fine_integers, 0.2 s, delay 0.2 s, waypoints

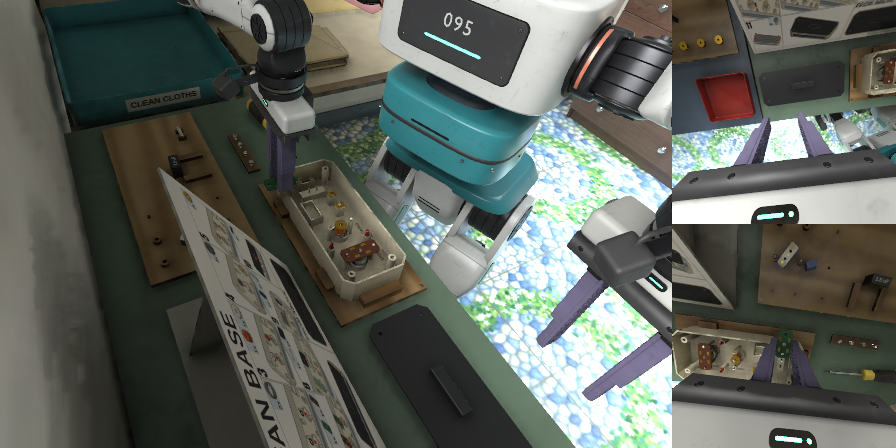R 388 -121 78, 0 -1 -100, -33 -94 1, 25. L 438 360 189, 0 0 -100, -33 -94 0, 50. Base. Camera 765 289 583, -54 -40 -74, -67 74 9
38769,-12136,7775,30879,-5274,45,2499,43792,35981,18945,-30947,5240,-20,4988,0,0,0

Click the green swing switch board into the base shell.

36968,-4841,7750,30912,-5293,33,0,43801,35987,18967,-30958,5242,-24,4988,-17,1,-1
